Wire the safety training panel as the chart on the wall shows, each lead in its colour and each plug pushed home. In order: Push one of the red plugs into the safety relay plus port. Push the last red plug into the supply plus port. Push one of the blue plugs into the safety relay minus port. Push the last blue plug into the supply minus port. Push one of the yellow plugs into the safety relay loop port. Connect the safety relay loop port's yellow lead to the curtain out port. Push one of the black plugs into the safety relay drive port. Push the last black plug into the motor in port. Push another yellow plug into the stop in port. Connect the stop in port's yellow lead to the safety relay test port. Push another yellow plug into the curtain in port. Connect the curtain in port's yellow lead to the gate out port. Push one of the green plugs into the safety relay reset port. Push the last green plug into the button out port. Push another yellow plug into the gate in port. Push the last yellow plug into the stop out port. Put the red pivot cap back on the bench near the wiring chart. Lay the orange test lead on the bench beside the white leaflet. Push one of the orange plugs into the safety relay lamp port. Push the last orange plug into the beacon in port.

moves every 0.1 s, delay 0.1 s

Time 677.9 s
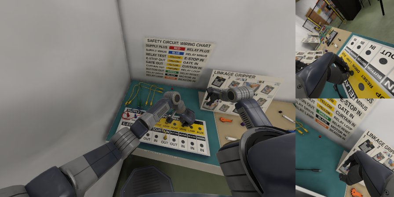C552 R596639353492600502524500597012t515528624i515566626m506544574r490540566l479539560e610604251 L558658324508599511410502544003t516464624i524444626m506448624r490457556l478458551e477609280 E489552

hold
Lt500485495
L498503498t500487495m499505497
L498504498
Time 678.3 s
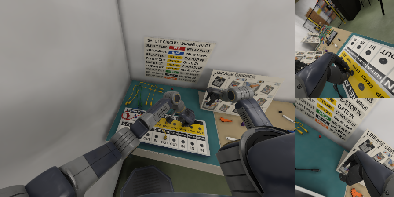C552 R596639353492600502524500597012t515528624i515566626m506544574r490540566l479539560e610604251 L558658324508599511410502544003t515464624i524445626m506448624r490457556l478458551e477608280 E489552

L497506498500500500500t501488496i498509497m500504498
L497508498i498508497
L498507498
L498506498t501491498i498506498m500503499
